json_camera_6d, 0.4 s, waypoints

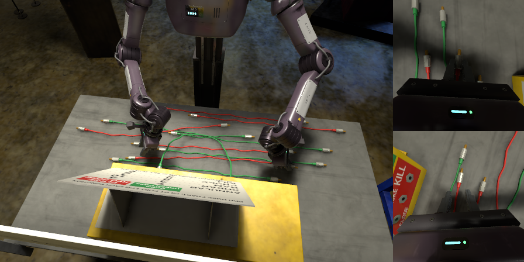R -226 75 1008, -45 60 67, -28 -80 53, 31. L 379 140 996, 56 56 61, -25 81 -53, 16. Base. Camera 956, -1 -54 -84
{"right": {"position": [-0.226, 0.075, 1.008], "rotation": [-0.849, -0.048, -0.525, -0.281, -0.802, 0.527], "gripper": 0.031}, "left": {"position": [0.379, 0.140, 0.996], "rotation": [0.788, -0.144, -0.598, -0.250, 0.814, -0.525], "gripper": 0.016}, "base": [0.000, 0.000, 0.000]}

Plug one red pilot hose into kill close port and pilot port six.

{"right": {"position": [-0.268, 0.102, 1.036], "rotation": [-0.820, -0.168, -0.547, -0.186, -0.826, 0.533], "gripper": 0.028}, "left": {"position": [0.378, 0.140, 0.995], "rotation": [0.788, -0.144, -0.598, -0.249, 0.814, -0.525], "gripper": 0.000}, "base": [0.000, 0.000, 0.000]}
